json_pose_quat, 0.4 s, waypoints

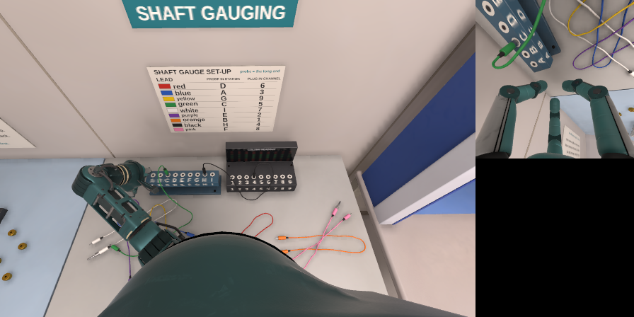R 546 270 1028, 38 18 -91, -40 92 2, 30, tips 0 -23 153, 20 12 152, -20 12 153. Base. Camera 100 -13 1728, 55 -11 -83, -20 -98 0
{"arm": {"position": [0.546, 0.270, 1.028], "rotation": [0.210, -0.196, 0.956, 0.051], "gripper": 0.030, "thumb": [0.000, -0.023, 0.153], "index": [0.020, 0.012, 0.152], "middle": [-0.020, 0.012, 0.153]}, "base": [0.000, 0.000, 0.000]}

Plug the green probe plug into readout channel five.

{"arm": {"position": [0.501, 0.298, 0.997], "rotation": [0.295, -0.388, 0.873, -0.018], "thumb": [0.000, -0.024, 0.153], "middle": [-0.020, 0.011, 0.153]}}
